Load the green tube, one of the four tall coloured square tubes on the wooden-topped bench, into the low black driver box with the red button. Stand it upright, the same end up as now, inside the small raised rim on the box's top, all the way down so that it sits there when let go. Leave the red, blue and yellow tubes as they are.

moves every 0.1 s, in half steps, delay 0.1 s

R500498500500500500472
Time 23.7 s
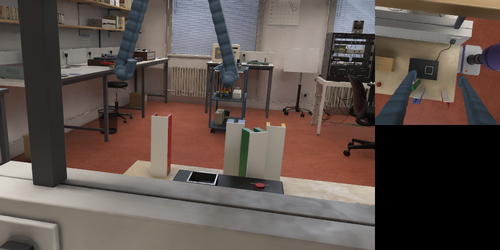C515 R494521419500600500402500520190e395371414

R508500503500496500500
R519502508500488500460
R539506517500482500460
R556510525500478500460
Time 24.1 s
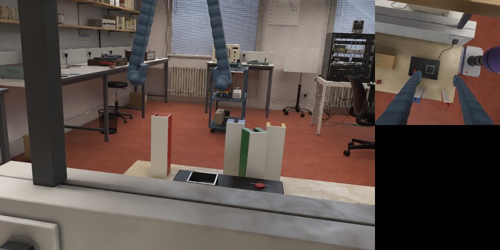C515 R497521420500600500401500514143e397372414

R570514532500476500461
R581516537500474498482
R585518539500472498500
R587520539502470498500
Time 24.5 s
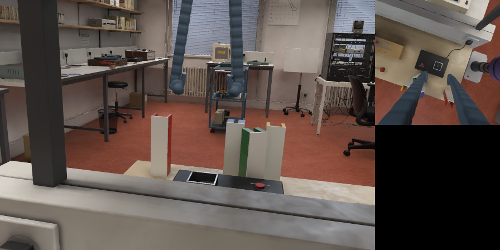C515 R512525428499600499400499496091e410381418

R585526537502472498500
R583528537502474496500
R577530534502478496500
R568532530500482496500
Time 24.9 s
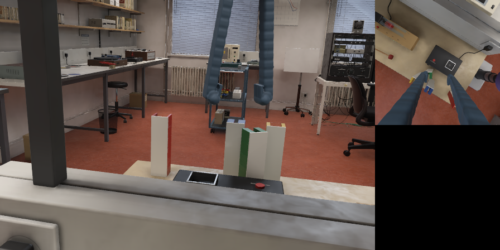C515 R530531436498600500403498475091e427395422

R550530522500488496500
R533524517
R517516507
R508506501502500496500
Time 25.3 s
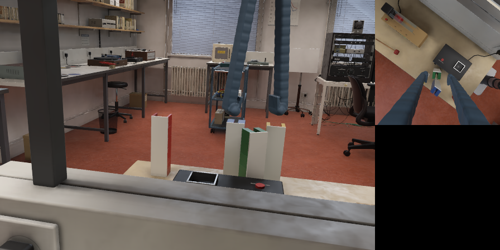C515 R540537441498600499405498468091e437406426

hold
hold
hold
hold
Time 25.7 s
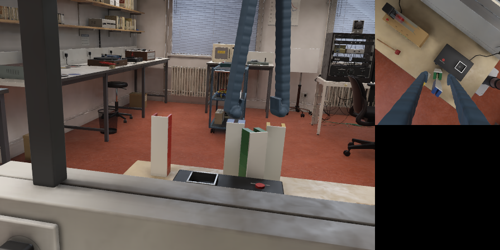C515 R541538441500600500405500468091e437406426

hold
hold
hold
R498492498
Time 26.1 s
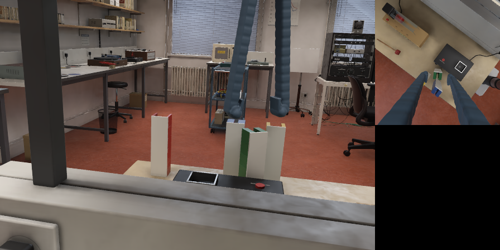C515 R541538441500600500405500468091e437405426

hold
hold
hold
hold
